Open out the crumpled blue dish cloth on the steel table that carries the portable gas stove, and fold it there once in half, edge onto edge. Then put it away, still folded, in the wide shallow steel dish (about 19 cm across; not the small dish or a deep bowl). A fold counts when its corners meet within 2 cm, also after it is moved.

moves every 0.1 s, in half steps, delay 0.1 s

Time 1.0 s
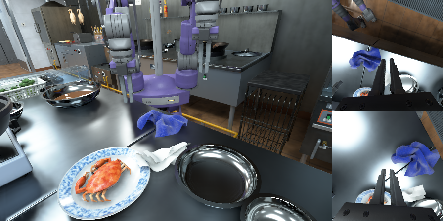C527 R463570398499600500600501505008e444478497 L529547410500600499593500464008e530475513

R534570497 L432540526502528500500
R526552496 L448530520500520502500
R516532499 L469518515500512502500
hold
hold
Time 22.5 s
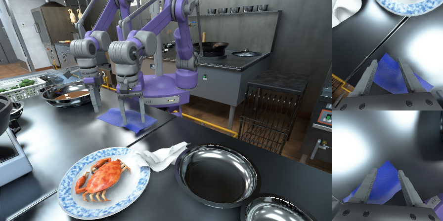C527 R421585424500600500485500599055e443475512 L466585390500600500401500486055e512492478

R499554490500498500500 L508554505500498500500
R499554490 L506554503
R500540496 L502540502
R500522500 L500522502
hold
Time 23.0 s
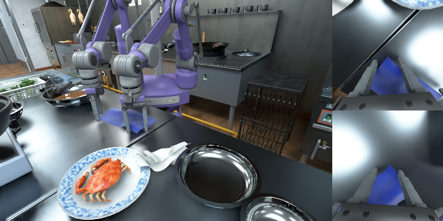C527 R421596422500600500484500599055e441476503 L468596391500600500401500485055e511494476

hold
R500506500498500500493 L500502498500500500494
hold
L498502498
hold
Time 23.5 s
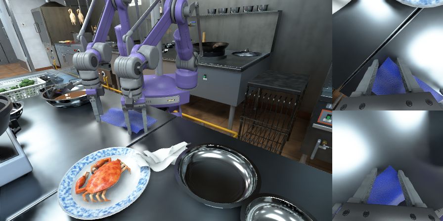C527 R421596422500600500484500599054e441476502 L468597391500600500401500485049e511494475

R500506498498500500490 L496502498500500500490
R498506500
R498506500498500500490 L496502498500500500490
R498506502 L494502499
R500506502498500500490 L496502498500500500490
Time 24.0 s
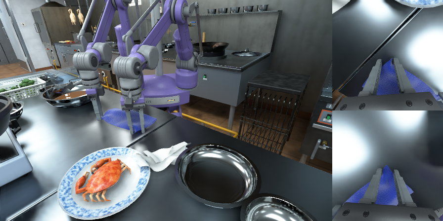C527 R421596423500600501484499599029e441476503 L467597391500600500401500485028e511494475

R498506502498500500490 L494502499500500500490
R498506502498500500492 L496502498500500500493
L494502499
R498506502500500500495 L496502498500500500496
R498506504 L494502499
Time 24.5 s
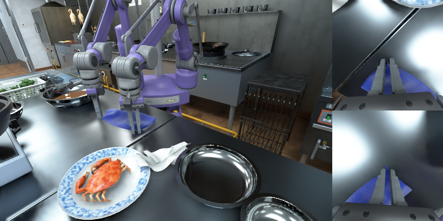C527 R421596424500600500484500599011e441476504 L467597391500600500401500485011e510494475

R498506502500502500495 L496502498500500500495
R498506504 L494502499
hold
L496502498
hold
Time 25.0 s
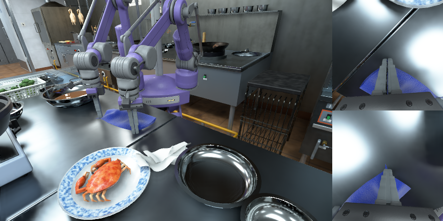C527 R421596424500600500485500599000e441476504 L466597391500600500401500485002e510495475

hold
hold
R498494502500500500510
R500482502500500500527
R502480500
R504484500500500502538
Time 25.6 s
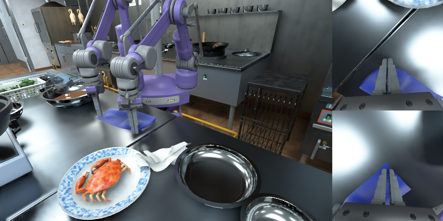C527 R421594425500600500485500599013e441476506 L465597391500600500401500485002e510495475

R504486500
R504488500500500500521
R504488500
R504490502
hold
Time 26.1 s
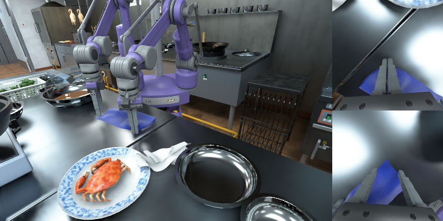C527 R422590425500600500485500599056e442475509 L465597391500600500401500485002e510495475

hold
hold
R497522492500496500506 L498496500
R497540488500492500500 L498490500
R499536492 L498490502
R500522498500498500488 L496494502
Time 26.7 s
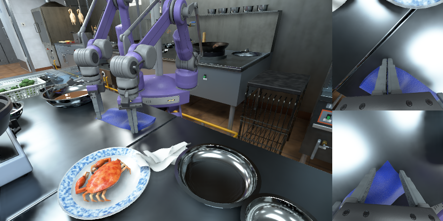C527 R422594423500600500482500598062e441476505 L465596391500600500401500485002e510494475

R500510500 L496496504
R500508498498500500475 L496498502
R501508494 L496498502
R501508494498500500490 L496498502
R501508494498500500490
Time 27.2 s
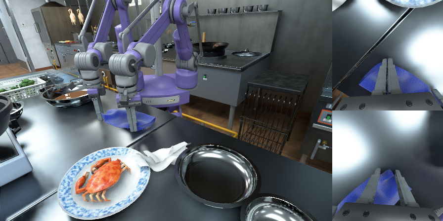C527 R422596423500600501481499598037e441476503 L464595392500600500401500485002e510494476

R500508494498500498490 L498500500
R499508492498500498493 L498500500
R499508492498500500490
R501508492 L498500500
R501508494498500500493
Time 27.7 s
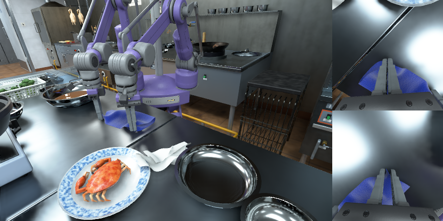C527 R422596422500600501481499598014e441476502 L464594392500600500401500485002e510494476

R500508494
R500508494498500502495
R500508494
R500508494 L498500500
hold
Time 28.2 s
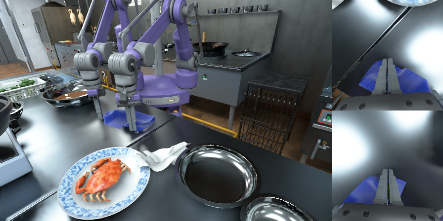C527 R423596421500600500481500598002e441476502 L464594392500600500401500485002e510494476

hold
L500502498
R500506498500502500500
hold
hold
R500484504 L500482500
